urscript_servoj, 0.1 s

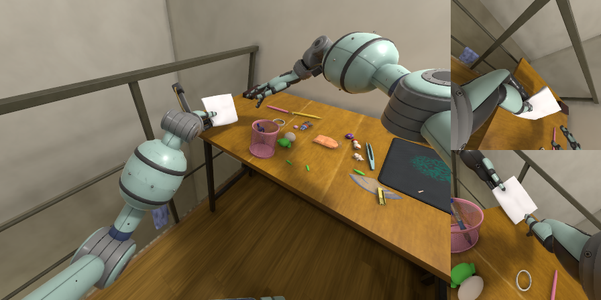R joints 100 22 -101 32 -47 71 122, 732 -207 829, 1 3 -100, 46 89 3, 11, tips 55 104 74, 21 106 124, 4 153 102, -18 145 97. L joints 42 5 -31 107 1 -83 142, 667 22 838, 73 -66 -15, -46 -65 60, 0, tips 15 -37 125, 21 -51 126, 3 -51 125, -13 -48 122. Torso joints 163. Camera 132 -4 1120, 78 -3 -63, -4 -100 0
servoj([1.7404, 0.3892, -1.7579, 0.5554, -0.8229, 1.2396, 2.1237]) # right
rq_move(227) # right
set_thumb([0.055, 0.104, 0.074]) # right
set_index([0.021, 0.106, 0.124]) # right
set_middle([0.004, 0.153, 0.102]) # right
set_ring([-0.018, 0.145, 0.097]) # right
servoj([0.7247, 0.0835, -0.5397, 1.8627, 0.0120, -1.4491, 2.4835]) # left
rq_move(255) # left
set_thumb([0.015, -0.037, 0.125]) # left
set_index([0.021, -0.051, 0.126]) # left
set_middle([0.003, -0.051, 0.125]) # left
set_ring([-0.013, -0.048, 0.122]) # left
set_torso([0.163])

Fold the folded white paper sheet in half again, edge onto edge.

set_thumb([0.056, 0.104, 0.074]) # right
set_index([0.021, 0.106, 0.125]) # right
servoj([0.7263, 0.0393, -0.4702, 1.8425, 0.0916, -1.5120, 2.5227]) # left
set_thumb([0.016, -0.054, 0.120]) # left
set_index([0.020, -0.041, 0.122]) # left
set_middle([0.004, -0.047, 0.123]) # left
set_ring([-0.012, -0.048, 0.121]) # left
